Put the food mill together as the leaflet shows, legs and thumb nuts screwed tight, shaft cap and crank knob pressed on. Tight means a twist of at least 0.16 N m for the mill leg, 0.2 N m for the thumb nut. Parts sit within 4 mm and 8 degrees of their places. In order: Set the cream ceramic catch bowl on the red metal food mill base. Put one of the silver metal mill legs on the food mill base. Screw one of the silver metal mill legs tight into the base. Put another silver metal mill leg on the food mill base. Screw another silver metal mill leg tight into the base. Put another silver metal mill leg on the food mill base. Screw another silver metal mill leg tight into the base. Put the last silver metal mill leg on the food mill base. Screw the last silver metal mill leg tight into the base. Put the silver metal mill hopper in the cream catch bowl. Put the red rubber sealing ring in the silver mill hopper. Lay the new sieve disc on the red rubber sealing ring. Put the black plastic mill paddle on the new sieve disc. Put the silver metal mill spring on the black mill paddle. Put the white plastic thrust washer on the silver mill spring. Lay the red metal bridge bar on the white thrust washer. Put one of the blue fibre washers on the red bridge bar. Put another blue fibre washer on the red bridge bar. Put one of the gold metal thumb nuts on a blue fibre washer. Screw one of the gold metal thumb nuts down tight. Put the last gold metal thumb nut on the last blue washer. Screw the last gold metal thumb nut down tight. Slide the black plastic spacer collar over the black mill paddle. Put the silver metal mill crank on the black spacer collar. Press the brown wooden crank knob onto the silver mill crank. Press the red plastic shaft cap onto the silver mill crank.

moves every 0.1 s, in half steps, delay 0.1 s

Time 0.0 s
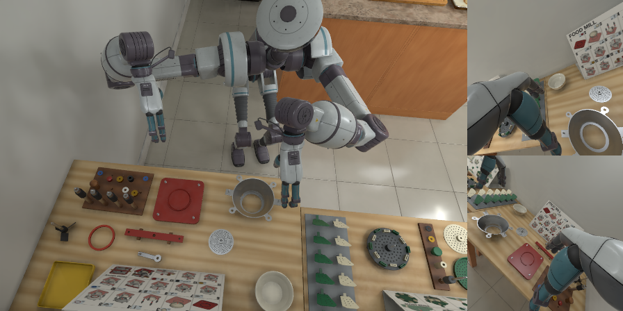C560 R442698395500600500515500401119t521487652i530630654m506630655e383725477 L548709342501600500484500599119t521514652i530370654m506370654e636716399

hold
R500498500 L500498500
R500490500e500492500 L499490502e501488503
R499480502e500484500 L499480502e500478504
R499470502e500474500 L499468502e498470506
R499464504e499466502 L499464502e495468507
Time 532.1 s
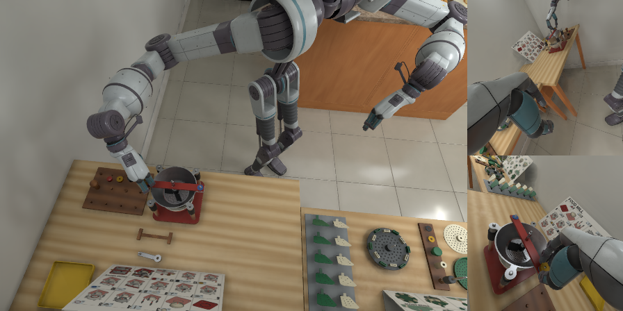C560 R428735355500600500553500415014t521540652i534575654m508575653e436696482 L649723415498600500579501562023t521472653i522412654m509446593e738678521

R501498498500510500500t504530489i497485495m500488496
R501498498500522500500
R501498498500532500500t504530488m499489495
R500498500500550500500
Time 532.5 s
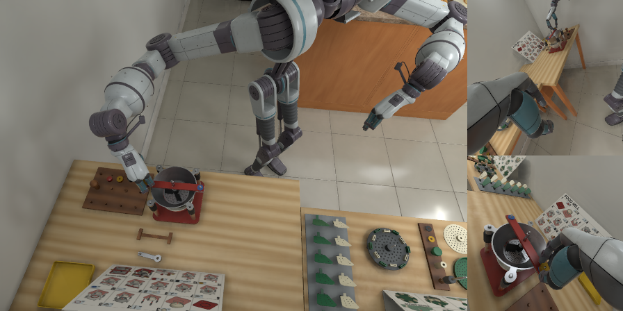C560 R428735355500600501541501409014t520540653i534575654m508575653e437697485 L649723415498600500579501562023t521472653i522412654m509446593e738678521

R502500501500562500500
R503498499500570500500e522522532
R503498499497572501500
R503500499497572501500
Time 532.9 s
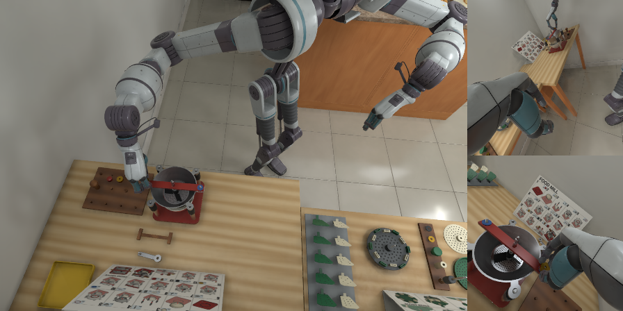C560 R428735356501600501496501400013t519541652i534575654m508575653e441701491 L649723415498600500579501562023t521472653i522412654m509446593e738678521

R503498497499572502500
R503498497499572502500
R501500496499572502500
R501500496501572503500
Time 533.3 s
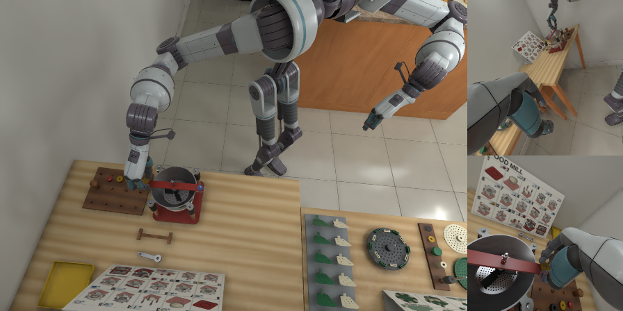C560 R428735356501600500449500414013t519541652i534575654m508575653e445708489 L649723415498600500579501562023t521472653i522412654m509446593e738678521

R501498496502572501500
R501498496502572501500
R501500496502566501500
R501498496501542503500
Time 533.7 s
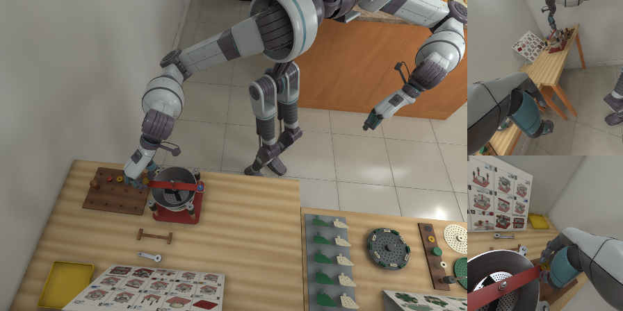C560 R429735355501600499415500448013t519541652i534575654m508575653e448717479 L649723415498600500579501562023t521472653i522412654m509446593e738678521

Rt508529489i497485494
hold
hold
R499498497503504499500
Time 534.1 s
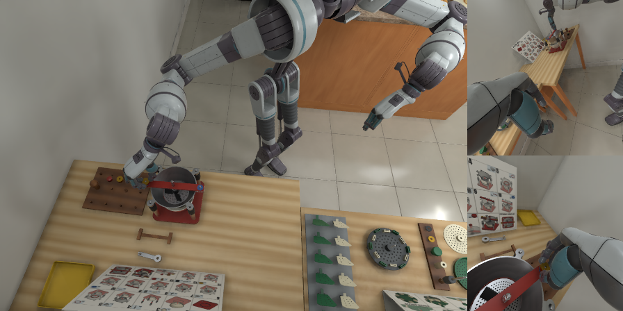C560 R429735355500600500411500454013t519541652i535574654m508575653e448717477 L649723415498600500579501562023t521472653i522412654m509446593e738678521

R499498497503534499500t507523492i497488496m501491497
R497498497500562500500t506518494i497490497m501494498
R500498496500552500500t506515495i497492497m501496498
R500498496502524501500t505513497i498493498m500497499
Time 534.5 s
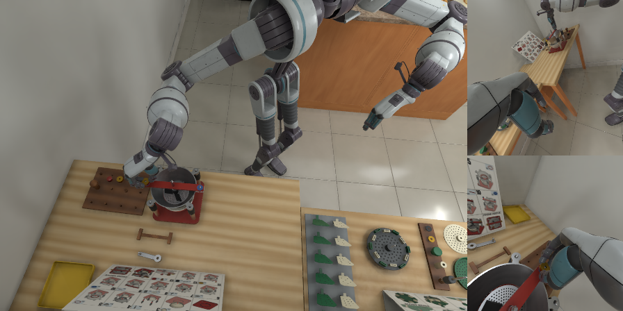C560 R429735355500600499402500482014t520540652i534575654m509576654e450722467 L650723415498600500579501562023t521472653i522412654m509446593e738678521

Rt505511497i498494498m500497499
hold
hold
R500500500500500500500
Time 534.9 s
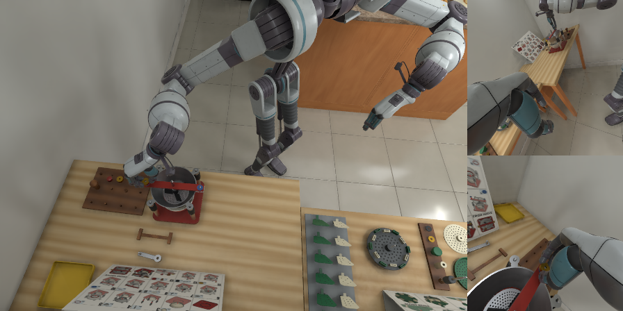C560 R429734355500600500401500484015t520539653i533575654m508576654e450722466 L649723415498600500579501562023t521472653i522412654m509446593e738678521

hold
hold
hold
R500500500500500500500
hold
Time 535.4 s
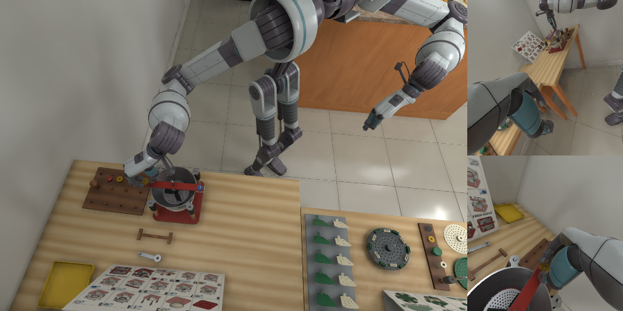C560 R429734355500600499401500484015t521539652i533575654m508576654e450722467 L649723415498600500579501562023t521472653i522412654m509446593e738678521

hold
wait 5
R498500499500502500500t503509498i499494498m500498499
R499500497502496501500t501503499i500498499m500499499
R499500497503460499500t500499500i500501500m500501500
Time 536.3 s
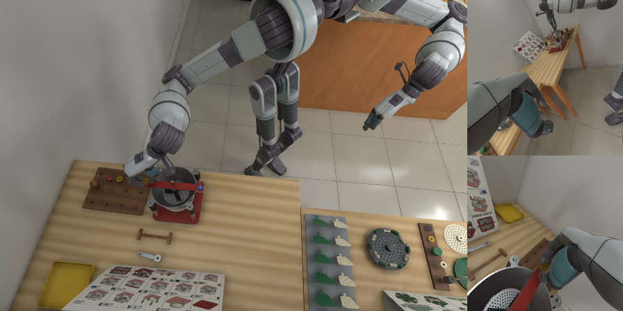C560 R429735355500600499401500485016t521539653i534575654m508575653e450722466 L649723415498600500579501562023t521472653i522412654m509446593e738678521

R501500498503418499500e484460586
R501500503500394500500i500502500m500501500
R501498503498388499500t500499500m500501500
R502498501497390497500t500498500i500503500m500503500
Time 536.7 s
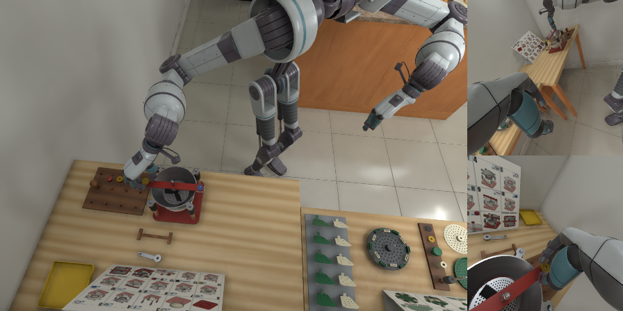C560 R429735355499600502423501436019t521537653i534577654m508577654e446712483 L649723415498600500579501562023t521472653i522412654m509446593e738678521

R501498498497394497500i500503500
R501500498497400497500m500502500
R498500499497404497500
R497498501497406497500
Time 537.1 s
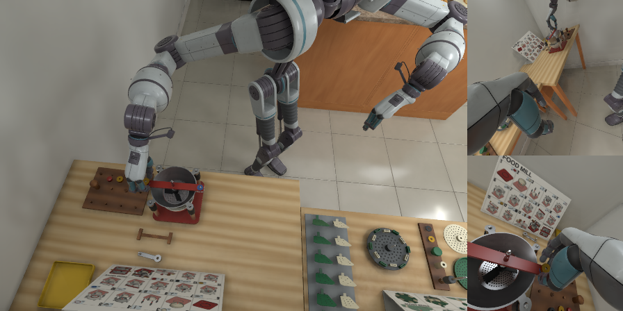C560 R429735355499600502485502401024t521535653i534580654m508580654e440699491 L650723415498600500579501562023t521472653i522412654m509446593e738678521

R497498501497406497500m500499500e474468473
R498500499499412497500t501501501i500499501m501500501
R499500497499440497500t501504501i500496501m501497501e486500454
R499500497501472498500t500499500i500495500m501496500e498514471
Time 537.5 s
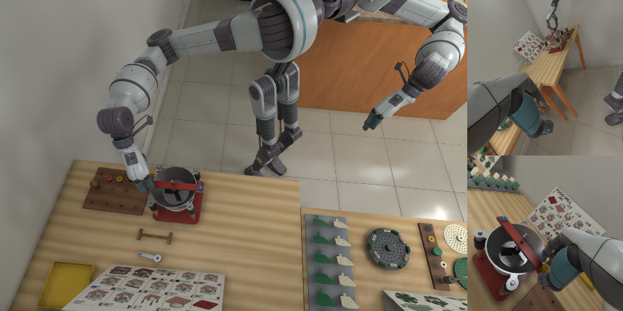C560 R429734355499600500545501411024t521535653i534580655m508580654e436694484 L649723415498600500579501562023t521472653i522412654m509446593e738678521

R500500500501492498500i500494499m500495500
Rt500506499i500497499m500499500
Rt501516496i499494498m500496498
Rt502524493i498491497m499493496
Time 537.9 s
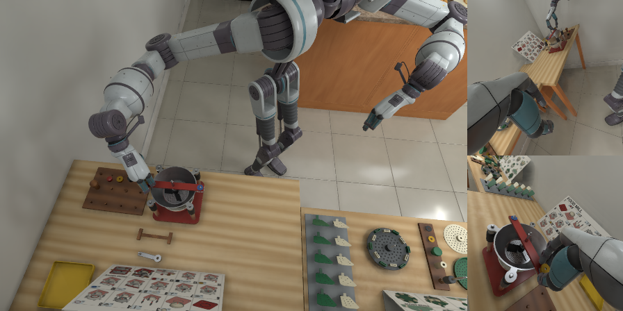C560 R429734355500600500551500414019t521535653i534574654m509577655e436696483 L649723415498600500579501562023t521472653i522412654m509446593e738678521

R501500498t502524493i498491497m499491496
R499498497500502500500t502527491i498489496m499489495
R496498499500506500500t503529490i498488496m500488495
R496498499500516500500m500489495
